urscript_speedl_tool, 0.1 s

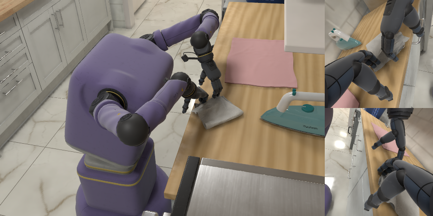R 74 814 1078, -8 99 11, 79 0 61, 80, tips 17 -8 105, 26 88 107, 7 88 107. L 141 798 1165, -8 99 12, -60 -14 79, 75, tips 17 5 106, 26 -85 107, 7 -85 107. Camera 1730, -4 61 79, 100 6 0

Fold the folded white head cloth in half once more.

speedl(in_tool([-0.002, -0.003, 0.006, 0.00, 0.00, 0.00]), a=5) # right
rq_move(7) # right
set_thumb([0.000, 0.000, 0.000]) # right
set_index([0.000, 0.000, 0.000]) # right
set_middle([0.000, 0.000, 0.000]) # right
speedl(in_tool([0.003, -0.004, 0.031, 0.00, 0.00, 0.00]), a=5) # left
rq_move(22) # left
set_thumb([0.000, 0.000, 0.000]) # left
set_index([0.000, 0.000, 0.000]) # left
set_middle([0.000, 0.000, 0.000]) # left
